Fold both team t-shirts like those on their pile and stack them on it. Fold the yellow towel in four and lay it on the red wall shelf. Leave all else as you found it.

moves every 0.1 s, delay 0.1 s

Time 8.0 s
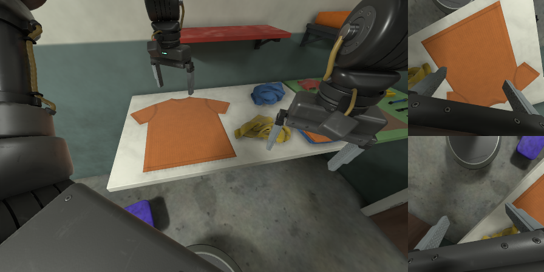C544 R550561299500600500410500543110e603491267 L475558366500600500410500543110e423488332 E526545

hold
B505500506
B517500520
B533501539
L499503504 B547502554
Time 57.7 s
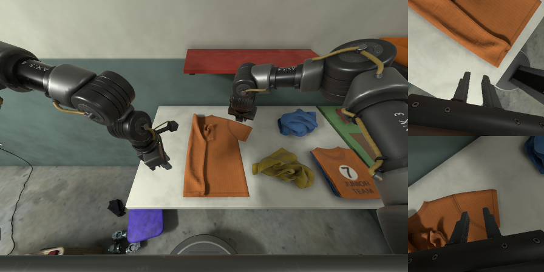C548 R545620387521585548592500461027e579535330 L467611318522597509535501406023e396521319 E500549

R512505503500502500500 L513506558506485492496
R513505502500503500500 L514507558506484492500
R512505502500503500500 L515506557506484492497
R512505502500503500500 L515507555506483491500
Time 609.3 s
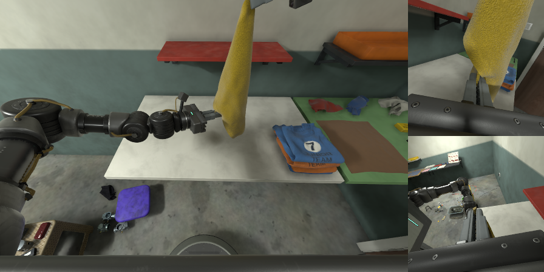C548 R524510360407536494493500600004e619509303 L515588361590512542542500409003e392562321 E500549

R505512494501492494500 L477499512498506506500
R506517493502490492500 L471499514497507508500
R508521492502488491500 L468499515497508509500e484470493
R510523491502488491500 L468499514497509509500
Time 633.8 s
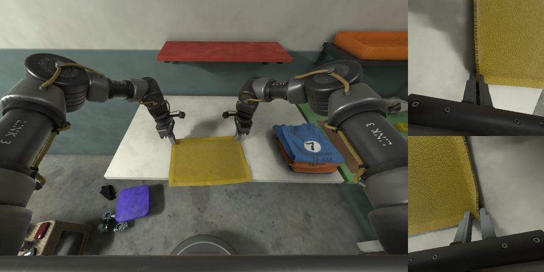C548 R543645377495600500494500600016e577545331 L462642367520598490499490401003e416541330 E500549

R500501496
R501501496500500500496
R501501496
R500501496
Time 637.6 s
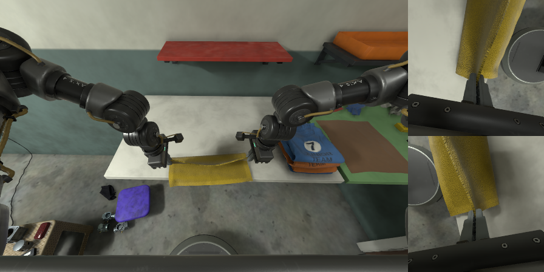C548 R546627333489598516494484598003e608532319 L465628329516597517506517402003e402527324 E500549

R500514488503500500500 L501515488503500500500
R500514490 L501515490
R501514491501500500500 L500514491
R501513493501500500500 L500512493501500501500
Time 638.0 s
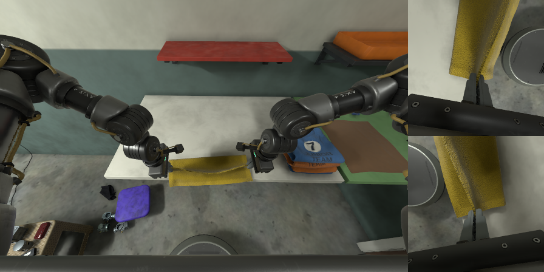C548 R546633328489598519494480598003e607536321 L465633324516596521506520402003e405532326 E500549

R501512494 L501511494502500501500
R500511496501500500500 L501509496
R499509498501500500500 L500508497
R499505500
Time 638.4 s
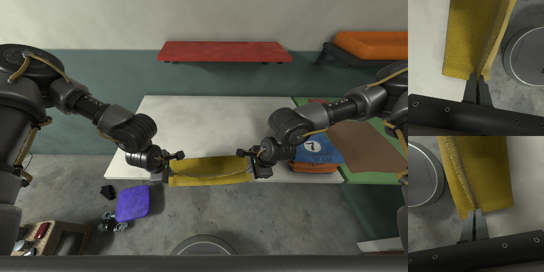C548 R546638326489597520494479598003e607541321 L465638322515596522506522403003e407537327 E500549

hold
hold
hold
hold
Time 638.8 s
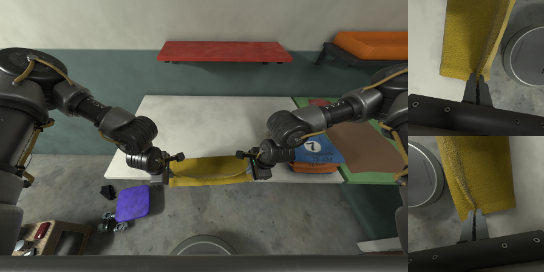C548 R546639326489597521494479598003e606542322 L465639321515596522506522403003e408538327 E500549

R500502498 L500502498
R501504496499500500500 L500505496499500500500
R502506494 L501506494
R502505495499500500514 L501505494498500499515e502504501
R501504496499500500505 L500503495498500499505
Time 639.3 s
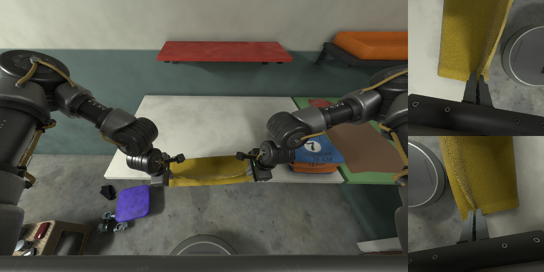C548 R546640324489597520494480598003e607543322 L465640320515596521506521402003e408539328 E500549

R500501497498500500513 L499502496498500500507
R499501495498500500500 L500501496498500500500
R500500494497500500516 L501500494498500500508
R500500491496500500500 L501499492497500500500
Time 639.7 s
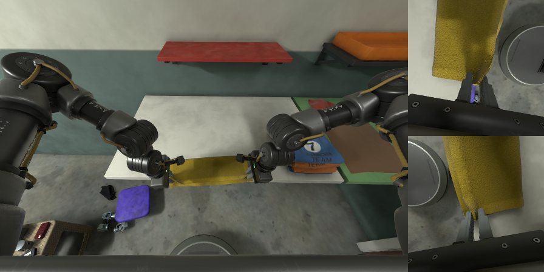C548 R547642323489598518494482598016e607545322 L465642318516597519506518402016e408540328 E500549

R500499489495500500500 L500499489495500500500
R500499487495500500500 L500499488494500499500
R501498487494500500503e501494499 L500498488494500499504
R502493489493500499500 L500494488493500499500
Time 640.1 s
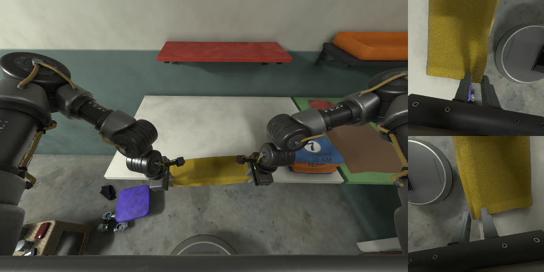C548 R546642319489599513494487599021e607544322 L465642315516598514506514401021e407540328 E500549

R502487490492500499500 L501488490492500500500
R501479493493500499500 L501481493493500500500
R500476496495500500500 L500477496495501500500
R500479499497500500500 L499480497
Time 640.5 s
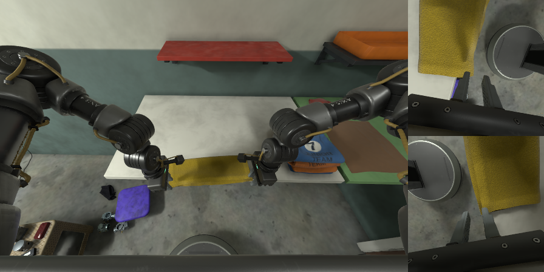C548 R547636315490599502494497600024e607538321 L466637311517599504506503400025e405536326 E500549

R500485500498500500504 L499485498498500500504
hold
R500497500 L500497500
R500500500500500500497 L500500500500500500497
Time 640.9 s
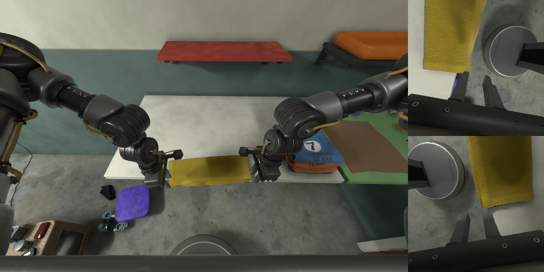C548 R547630315490599500494500600029e608533320 L465631310517599501506500400029e404530325 E500549

hold
hold
hold
hold
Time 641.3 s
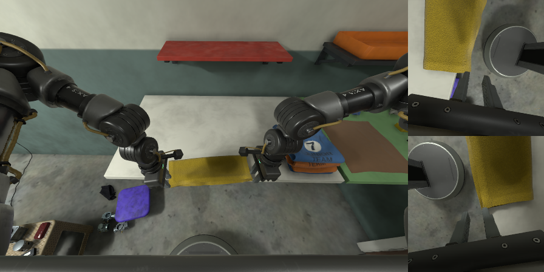C548 R547630315490599500494500600026e608533320 L465631310517599501506500400026e404530325 E500549

hold
B496500504
B484500514
B467499528
R498498496 L498498495 B454498540
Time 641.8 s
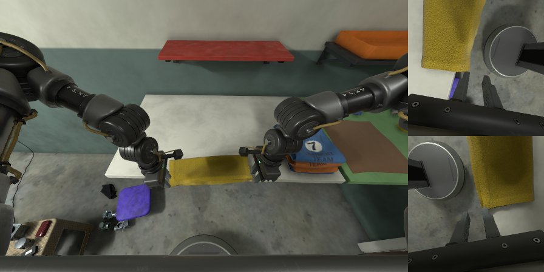C548 R547630314490599499494500600026e608533318 L465631310517599501506500400026e403530323 E500549

B448498545
B452498541
B462499532
B478500518
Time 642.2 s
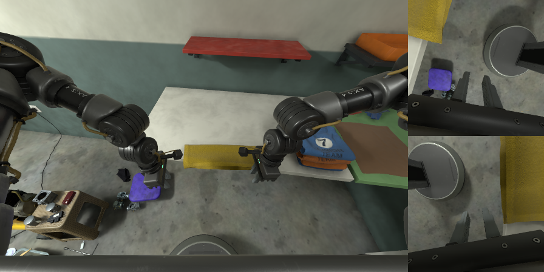C547 R547630315490600500494499600026e609533321 L465630311517599502506501400026e404530326 E500549

L503502505
R502501503
hold
hold
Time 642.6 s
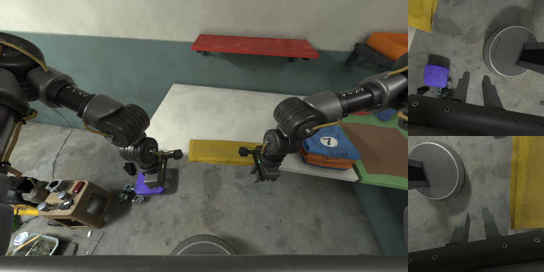C548 R547630315490599500494500600026e608533319 L465631310517599501506500400026e404530325 E500549

R499499498
hold
hold
R500500501 L500500501500499500504
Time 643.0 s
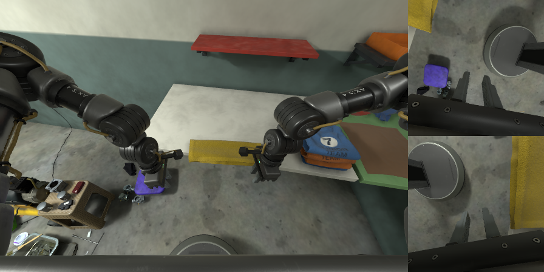C548 R547630315490599500494500600026e608533320 L465631310517599501506500400026e404530325 E500549

R502499505500503500500 L501499502501496499500
R505498509500506500504 L501498504501492498500
R509497514500510499500 L502497508502486498500
R511497518500512499500 L502496511503482497500
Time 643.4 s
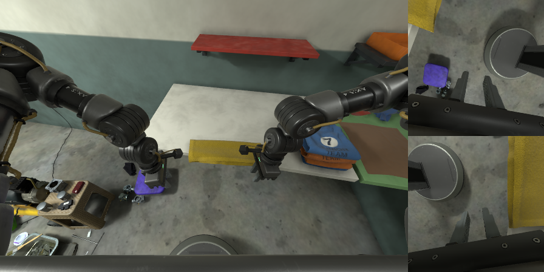C548 R548630316490599500498500600026e609533319 L466630311518598503511501401030e403530325 E500549

R512496521500513499497 L502495511503480497500
R512496521499514499500 L501495511503480496500
R511496520500514499500 L500495511503480496500
R511498519500514499500 L500496512503480497504
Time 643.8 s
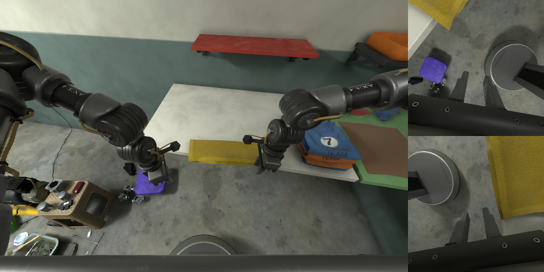C548 R552628324491600501515500599027e612532317 L466629315520597511536503407030e402529324 E500549

R510499518500514500500 L501497512503480497500e508493501
R511499517500514500500 L502497512503480497500
R511498517500514499505 L501497511503480497500
R510497516500513499500 L500496510503480497500
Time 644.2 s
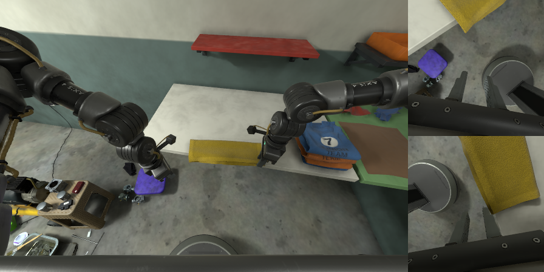C548 R556627331492600502534501594027e615532315 L467627320520596520560505420034e404527324 E500549

R508498515500513499500 L499497510504480496500
R508499513500513499500e501496499 L498497510504479496500
R508499513500514499500 L499497509503479497500
R507499513500514499500 L499498509503480497504
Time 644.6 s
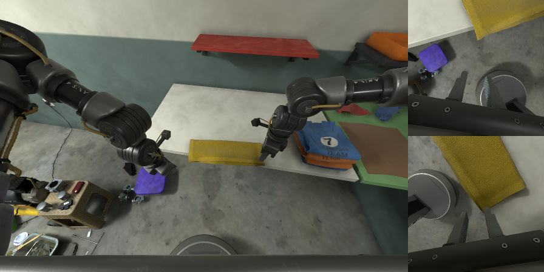C548 R560627337494600503550501587032e616532315 L466626324518594530580504440034e409525325 E500549

R507500511500514499500 L499499509503480497500
R505500510500513499503 L498499509503480497500e524490502
R504500509500513499500 L498499509503480497500
R503500508499514499500 L499499508503480496500
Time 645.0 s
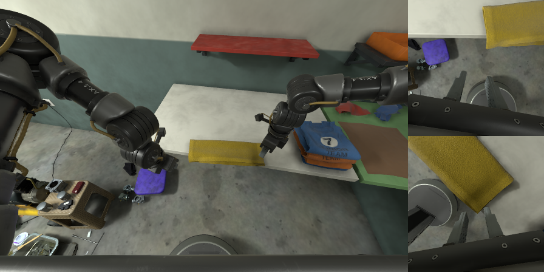C548 R563627341496600504565500576032e615531315 L466626327513592538593502463038e416523326 E500549

R502500506499513500497 L499500506500482493500
R501500507499512501500 L499500506497484490500
R501501507499511501500 L498501505495486487500
R501501507499511501500 L498501504495487486504
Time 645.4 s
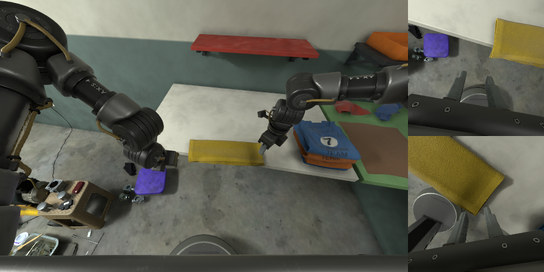C548 R563627344496600503576501565032e614532315 L465625330510591541599496485038e418522326 E500549

R502501506499511501500 L498500504495486485500
R502501505499511501500 L499498505495486485500
R503501505499511501500 L499499506494487485500
R502501505499511502500 L498500506494487485500
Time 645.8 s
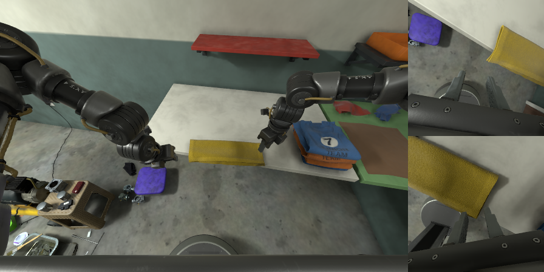C548 R564627347495600502586503551032e615533316 L465625332521590537596475507042e403526324 E500549

R501502505499511502500 L496500505494487485500
R501502504499511501500 L496500504495487485500
R501503504499511501500 L496500504495487485500e465517483
R501503504499511501505 L495501505494486485505e467517482
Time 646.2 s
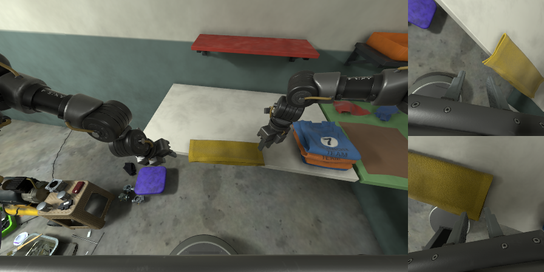C548 R565628349493600501593506537032e616535315 L464625334532588535587458526042e387533318 E500549

R501504503499511501500 L494501506494486485500e469517481
R501504503499511501500 L493501506494486485503
R501503504499511501500 L493500506495487485500
R501503504499511502497 L493500506495487485500
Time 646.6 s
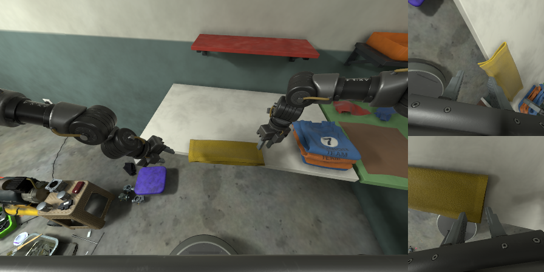C548 R565629350492600501597507523037e616537316 L462626336543583535570445545047e375540311 E500549

R501504503499511502500 L493500506495487485500
R501505502499511501500e501502500 L494500506494487485500
R501505502499511501500 L494500506494487485500
R501504502499510501500 L493501505494487486503
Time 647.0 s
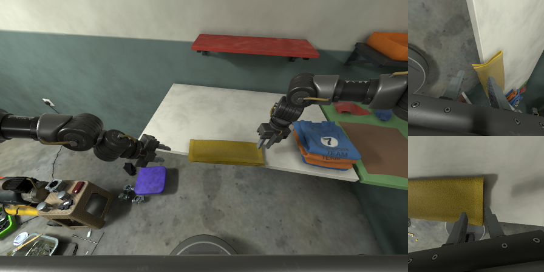C548 R566631351490600501599510508034e617538315 L459626339552576538548437560045e365547303 E500549

R500505501499511502500 L492501504495486486500
R500504501500510501504 L492501504495487486500
R500504500500509501500 L493501504496489488500
R499503500499506501500 L494501503497492491500
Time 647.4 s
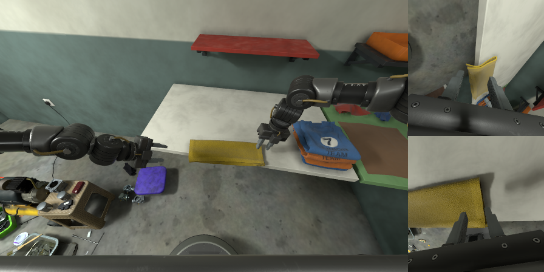C548 R566633352489599501599511493034e617540315 L456626341559569543524435572048e359554295 E500549

hold
R500501500500501500504
R501500500501500500504
L500500500
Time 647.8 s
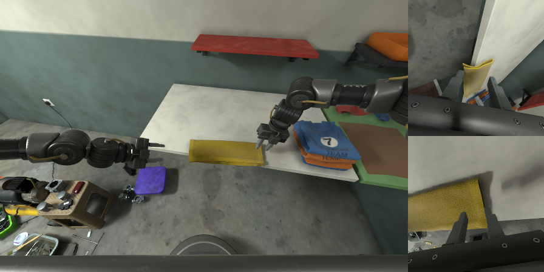C548 R566634352488599501599512488037e617541315 L455627341561565545514435575048e357556292 E500549

R500500500500500500497
hold
hold
hold
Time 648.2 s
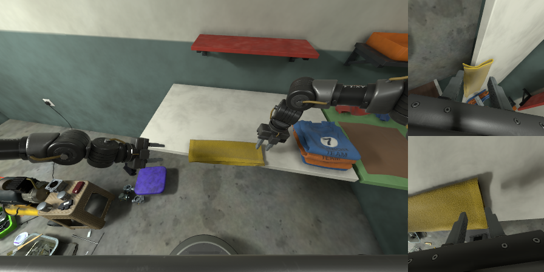C548 R566634352488599502598512488035e617541315 L455627342561565545514435575048e357556292 E500549

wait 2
R500504500500500500504
R500509500500500500503
R499515499500500499500
R498517499
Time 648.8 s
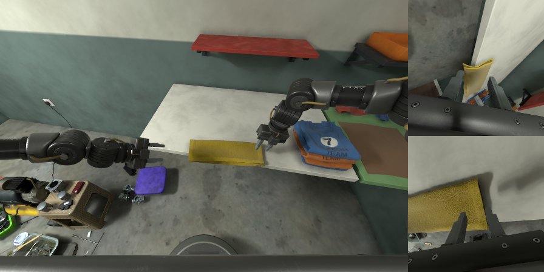C548 R566635352488599502598512488039e617542315 L455627342561565545514435575048e357556292 E500549

R499516499
R500513500
R501510500
R501508500
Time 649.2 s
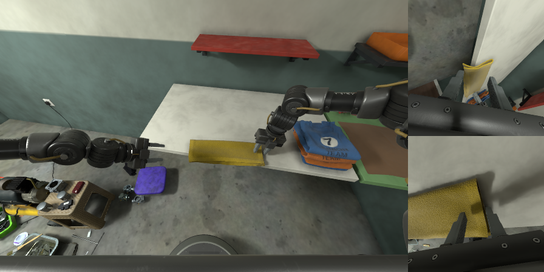C548 R566642352489599501599511488038e616546316 L455627341561565545514435575048e357556292 E500549

R501506500
R500505500500499500494
R499503500500499499500
R498502500500500498490
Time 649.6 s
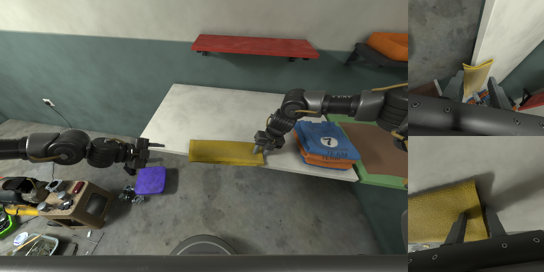C548 R566644352489599501599511488038e616548317 L455627341561565545514435575048e357556292 E500549

R498501501
R497502501499500498495
R496502500499500498500
R496502499499500497493
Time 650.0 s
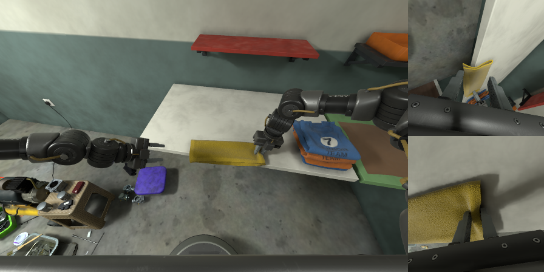C548 R565644352490600502599510488020e614548318 L455627342561565545514435575048e357556292 E500549

R496503499
R496503499500500498494
R496503500500500498500
R496503500499500498494
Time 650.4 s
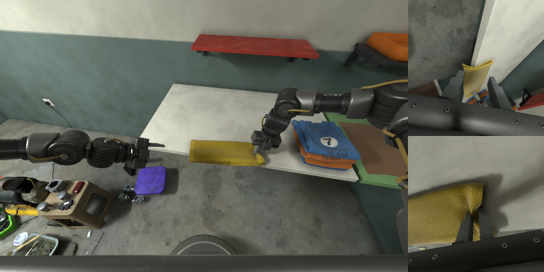C548 R563644352493600501599507488012e612548319 L455627342561565545514435575048e357556292 E500549

R497503500499500498494
R498503500499500498495
R499503500500500498495
R499504500500500499495
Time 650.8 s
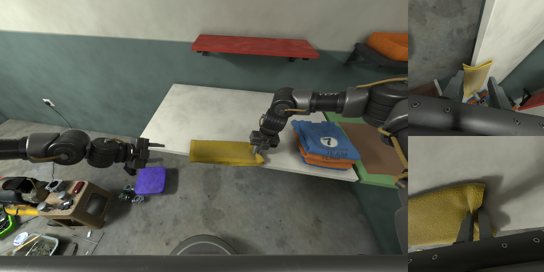C548 R562644353496600500599504488011e609547321 L455627342561565545514435575048e357556292 E500549

hold
hold
R499499500
R499494500
R498488500
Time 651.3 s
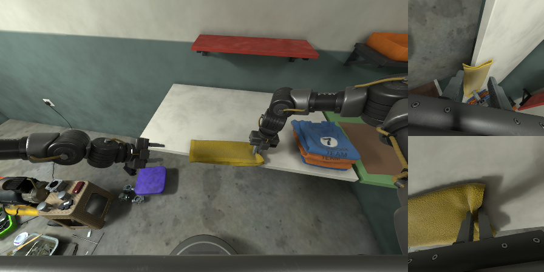C548 R562644353497600501599503488010e609547321 L455627342561565545514435575048e357556292 E500549

R497482500500500501500e500486499
R496479500
R495479500
R495480500
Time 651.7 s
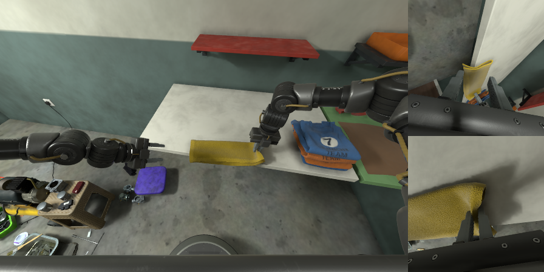C548 R561639352496600501599504488011e609543320 L455627341561565545514435575048e357556292 E500549

R494480501500499501500
R493479501
R490476501
R486474502
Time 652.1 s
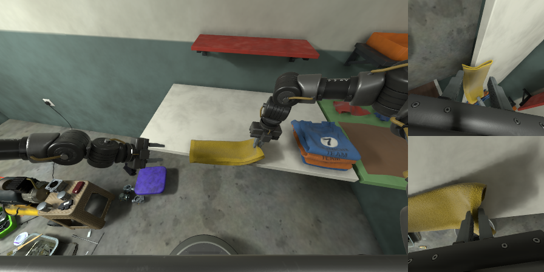C548 R559630353495600501599505489011e609538320 L455627341561565545514435575048e357556292 E500549

R482474503
R480477503e481481505
R478478503e478475504
R476479503500499500500e476476504
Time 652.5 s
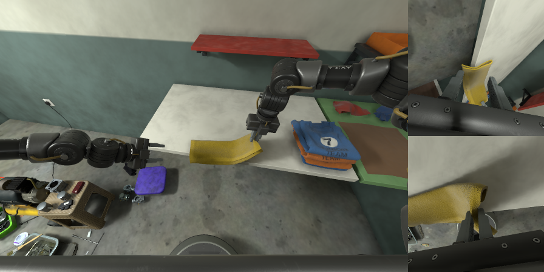C548 R553621354495600501599505489011e604532321 L455627341561565545514435575048e357556292 E500549

R473480503
R471483502500499499500
R470486501499499498500
R467490501
